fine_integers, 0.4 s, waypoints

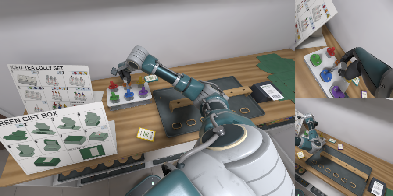R 589 -229 1068, 1 1 -100, 100 8 1, 24, tips 15 26 124, 24 64 126, 7 66 125, -11 43 56, -22 41 51. Base. Head -34 54. Camera 114 -45 1588, 48 -33 -82, -57 -82 0
58908,-22901,106788,21314,23076,142,2396,1530,2608,12442,2447,6422,12590,671,6585,12528,-1050,4283,5622,-2176,4143,5100,0,0,0,-6013,9503

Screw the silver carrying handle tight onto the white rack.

58744,-22788,106588,22108,22313,16,879,1677,3813,12198,2252,5493,12298,654,5835,12258,-983,4227,5595,-2114,4096,5136,-19,1,0,-6010,9502
